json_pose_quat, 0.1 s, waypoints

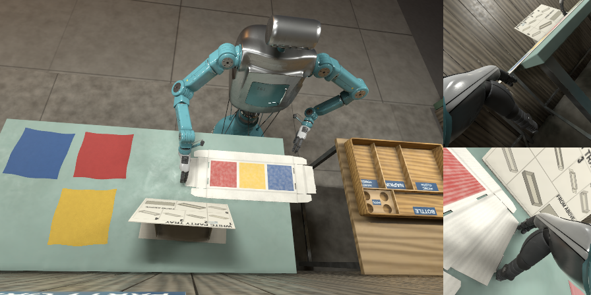R 519 -419 813, 1 -9 -100, 100 -3 1, 96, tips 15 -13 122, 22 106 124, 4 106 125. L 303 251 755, 49 -20 -85, -79 32 -53, 96, tips 15 12 123, 21 -106 124, 4 -106 125. Base. Camera 960 -376 2076, -42 11 -90, 0 99 13
{"right": {"position": [0.519, -0.419, 0.813], "rotation": [0.035, 0.717, 0.696, -0.027], "gripper": 0.096, "thumb": [0.015, -0.013, 0.122], "index": [0.022, 0.106, 0.124], "middle": [0.004, 0.106, 0.125]}, "left": {"position": [0.303, 0.251, 0.755], "rotation": [0.153, -0.537, 0.798, -0.228], "gripper": 0.096, "thumb": [0.015, 0.012, 0.123], "index": [0.021, -0.106, 0.124], "middle": [0.004, -0.106, 0.125]}, "base": [0.000, 0.000, 0.000]}

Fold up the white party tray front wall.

{"right": {"position": [0.519, -0.419, 0.833], "rotation": [0.035, 0.720, 0.693, -0.026], "thumb": [0.016, -0.013, 0.123], "index": [0.022, 0.102, 0.125], "middle": [0.004, 0.107, 0.125]}, "left": {"position": [0.303, 0.252, 0.755], "rotation": [0.153, -0.534, 0.800, -0.228]}}
